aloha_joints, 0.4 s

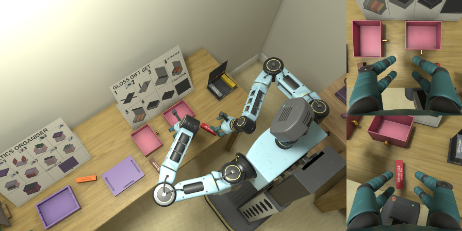R joints 86 11 -102 131 -135 92 14, 335 52 90, 54 17 -82, 31 -95 0, 43, tips 19 -30 131, 19 29 131, -19 29 131, -19 -30 131. L joints 83 74 -77 136 -105 85 -28, 420 240 156, 36 -1 -93, 0 -100 1, 32, tips 19 24 131, 19 -25 131, -19 -25 131, -19 25 131. Torso joints 630. Base. Camera -11 563 1515, 34 -23 -91, -59 -81 -2
[1.444, 1.298, -1.341, 2.375, -1.836, 1.488, -0.495, 0.29, 0.019, 0.024, 0.131, 0.019, -0.025, 0.131, -0.019, -0.025, 0.131, -0.019, 0.025, 0.131, 1.500, 0.194, -1.774, 2.281, -2.357, 1.600, 0.245, 0.39, 0.019, -0.030, 0.131, 0.019, 0.029, 0.131, -0.019, 0.029, 0.131, -0.019, -0.030, 0.131, 0.630, 0.000, 0.000, 0.000]

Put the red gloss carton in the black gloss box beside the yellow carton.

[1.447, 1.360, -1.323, 2.363, -1.790, 1.486, -0.567, 0.29, 0.019, 0.024, 0.130, 0.019, -0.024, 0.131, -0.019, -0.024, 0.131, -0.019, 0.025, 0.132, 1.486, 0.132, -1.782, 2.267, -2.378, 1.619, 0.276, 0.39, 0.019, -0.030, 0.131, 0.019, 0.030, 0.131, -0.019, 0.030, 0.131, -0.019, -0.030, 0.131, 0.630, 0.000, 0.000, 0.000]
